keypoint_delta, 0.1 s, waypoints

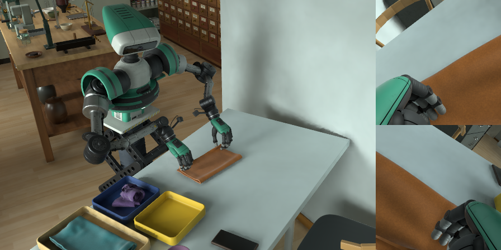R -71 1038 1561, 8 99 8, 71 0 -71, 23, tips 15 28 124, 21 66 125, 4 66 125, -12 67 121, -27 68 110. L 95 1038 1707, -8 99 -9, -71 0 70, 23, tips 15 -28 124, 21 -66 125, 4 -66 125, -12 -66 122, -28 -68 109. Base. Camera 1075, -3 47 88, 100 6 0

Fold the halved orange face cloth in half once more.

R498501500498500505506500499t500495500i500505500m500505500r500505500l500505500 L498501500494499505501500498t500505500i500495500m500495500r500495500l500495500 B500500500
